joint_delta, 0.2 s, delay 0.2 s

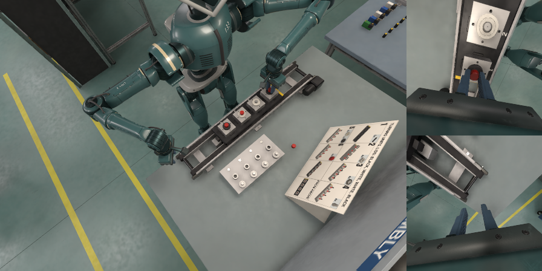R joints 77 96 -73 120 -87 93 -26, 319 -433 1071, 0 0 -100, 77 -64 0, 32. L joints 106 41 -114 130 -92 74 -4, 338 144 1015, 4 3 -100, -100 0 -4, 19. Torso joints 480. Base. Camera 682 -409 1943, -37 15 -92, 62 77 -13

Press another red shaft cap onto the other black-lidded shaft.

L496499497499494497501489 B500500500
